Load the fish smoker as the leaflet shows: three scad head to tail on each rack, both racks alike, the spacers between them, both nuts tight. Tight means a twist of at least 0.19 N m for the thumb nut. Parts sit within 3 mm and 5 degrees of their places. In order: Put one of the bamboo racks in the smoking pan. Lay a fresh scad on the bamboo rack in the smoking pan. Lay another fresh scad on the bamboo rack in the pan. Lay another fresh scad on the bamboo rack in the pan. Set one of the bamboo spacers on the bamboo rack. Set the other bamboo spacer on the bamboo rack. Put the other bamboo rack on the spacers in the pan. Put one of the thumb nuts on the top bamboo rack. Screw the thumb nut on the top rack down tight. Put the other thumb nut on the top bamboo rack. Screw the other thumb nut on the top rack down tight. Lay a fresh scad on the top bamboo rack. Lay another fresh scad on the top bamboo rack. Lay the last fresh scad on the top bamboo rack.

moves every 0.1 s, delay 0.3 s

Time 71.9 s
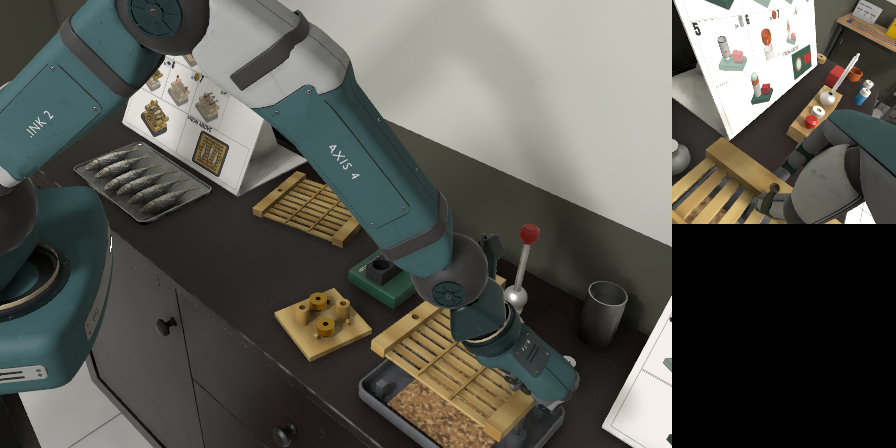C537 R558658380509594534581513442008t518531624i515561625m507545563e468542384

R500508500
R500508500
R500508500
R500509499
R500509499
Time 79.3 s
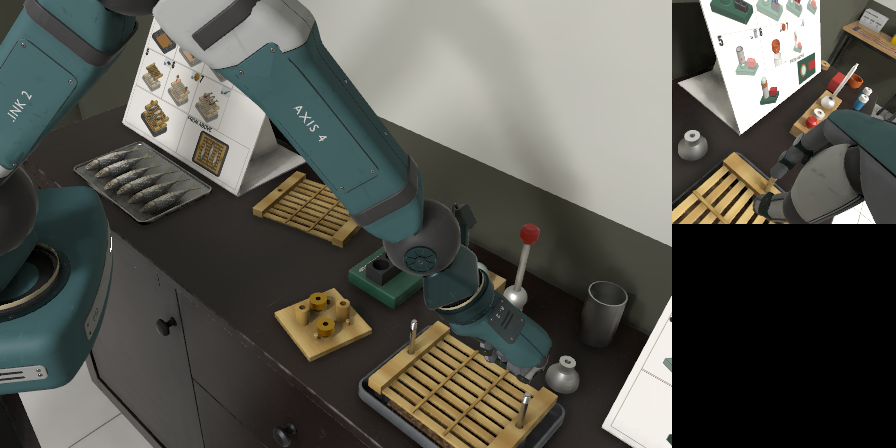C537 R548651387504595532585513449007t520530626i520564626m505542567e459534387

R472501532498490505500m500499499
R471500533498490505500i501498500
R470500534498489505500t501502500
R469500534499489505500i500498500m500500499
R469500536499489505500i500498499m500500499
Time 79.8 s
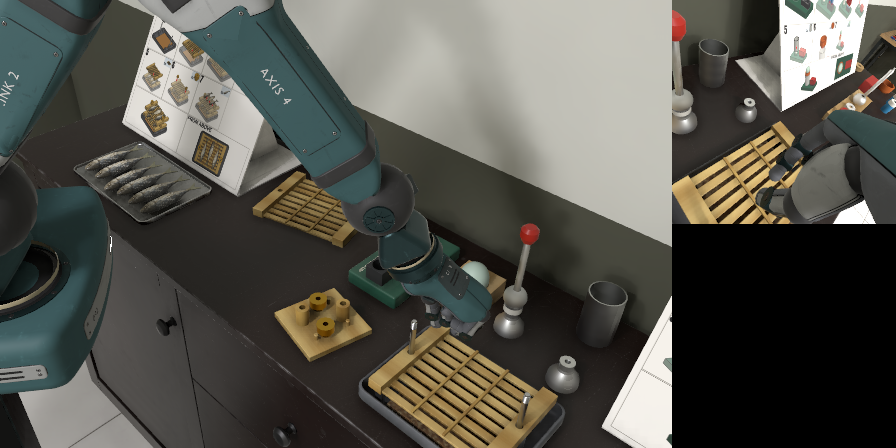C537 R532651403491596528592519465001t521535624i521560625m505541566e451528393

R469500537499489505500t501501500i500497499
R467500539499488506500m500499499
R467500540499488506500
R467501540499488505500i500498500
R466501540499488505500
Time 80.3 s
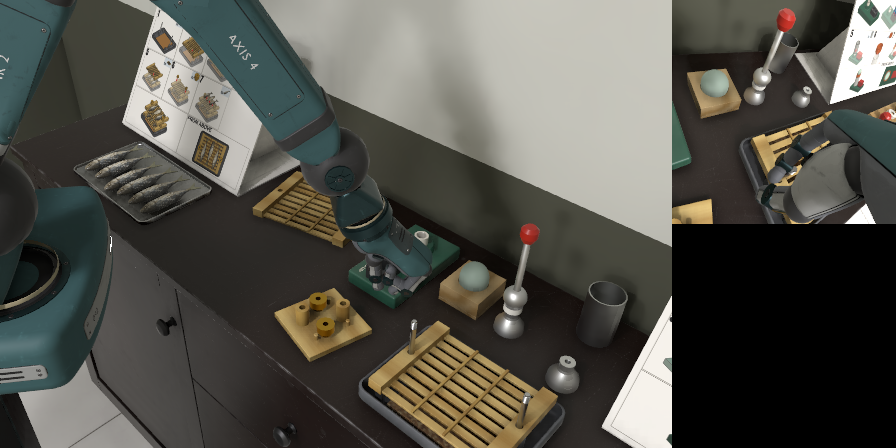C537 R513651421477595521595527485000t522537625i521557624m505541565e444524400

R465502539499488505500
R464502539499488505500i500497499
R463503540499488505500
R461504540498488505500
R461505541498488505500i499498499
